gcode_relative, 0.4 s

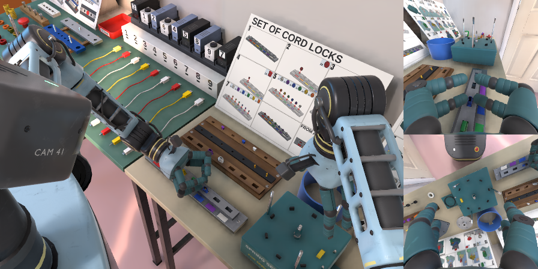R 471 56 249, 0 0 -100, 0 100 0, 112, tips 19 -66 131, 19 66 131, -19 66 131, -19 -66 131. L 368 276 61, 55 -80 -24, -83 -56 0, 9, tips 19 13 109, 19 -12 109, -19 -12 109, -19 12 109. Base. Camera 158 -196 791, 26 63 -73, 92 -40 -2

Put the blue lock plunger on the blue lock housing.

T2 G91 G1 X-1.2 Y1.7 Z13.2 A0.0 B0.0 C0.0 S9.2
